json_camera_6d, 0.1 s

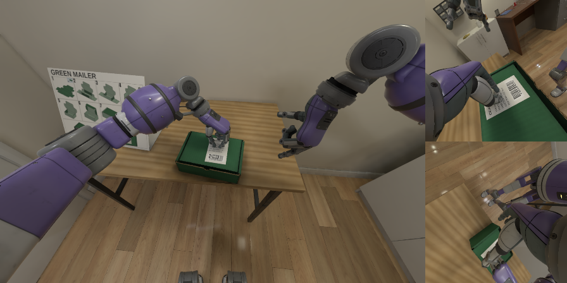R 193 -18 398, -39 8 92, -3 99 -10, 72, tips 15 -12 123, 15 106 123, 6 43 74, -10 41 66. L 18 13 528, 0 72 69, -98 -15 15, 1, tips 15 -35 124, 16 -58 125, 6 -43 74, -10 -40 66. Base. Head 0 50. Camera 1309, 0 -64 -76
{"right": {"position": [0.193, -0.018, 0.398], "rotation": [0.920, 0.071, 0.384, -0.033, 0.994, -0.104], "gripper": 0.072, "thumb": [0.015, -0.012, 0.123], "index": [0.015, 0.106, 0.123], "middle": [0.006, 0.043, 0.074], "ring": [-0.010, 0.041, 0.066]}, "left": {"position": [0.018, 0.013, 0.528], "rotation": [-0.214, 0.678, -0.703, -0.977, -0.148, 0.154], "gripper": 0.001, "thumb": [0.015, -0.035, 0.124], "index": [0.016, -0.058, 0.125], "middle": [0.006, -0.043, 0.074], "ring": [-0.010, -0.040, 0.066]}, "base": [0.000, 0.000, 0.000], "head": [0.001, 0.871]}

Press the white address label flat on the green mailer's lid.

{"right": {"position": [0.193, -0.018, 0.398], "rotation": [0.921, 0.071, 0.384, -0.033, 0.994, -0.104], "gripper": 0.072, "thumb": [0.015, -0.012, 0.122], "index": [0.015, 0.106, 0.123], "middle": [0.006, 0.043, 0.074], "ring": [-0.010, 0.041, 0.066]}, "left": {"position": [0.017, 0.021, 0.528], "rotation": [-0.214, 0.677, -0.704, -0.977, -0.147, 0.155], "gripper": 0.001, "thumb": [0.015, -0.035, 0.124], "index": [0.016, -0.059, 0.125], "middle": [0.006, -0.043, 0.074], "ring": [-0.010, -0.040, 0.066]}, "base": [0.000, 0.000, 0.000], "head": [0.001, 0.871]}
